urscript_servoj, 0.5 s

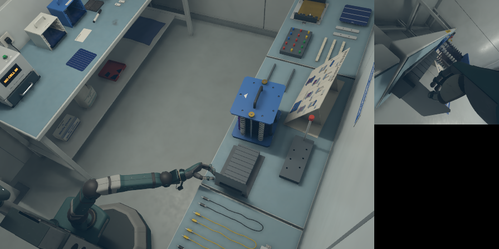R joints 55 30 80 -21 -90, 486 -657 87, -3 -100 0, 100 -3 0, 10, tips 15 35 125, 23 59 125, 6 59 125. Torso joints 237. Base. Camera -5 -1000 1564, 41 34 -85, 41 -90 -16
servoj([0.9518, 0.5305, 1.4008, -0.3597, -1.5716])
rq_move(230)
set_thumb([0.015, 0.035, 0.125])
set_index([0.023, 0.059, 0.125])
set_middle([0.006, 0.059, 0.125])
set_torso([0.237])
set_base([0.000, 0.000, 0.0000])

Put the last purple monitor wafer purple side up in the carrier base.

servoj([0.9645, 0.5727, 1.3332, -0.3368, -1.5718])
set_base([0.000, 0.000, -0.0002])
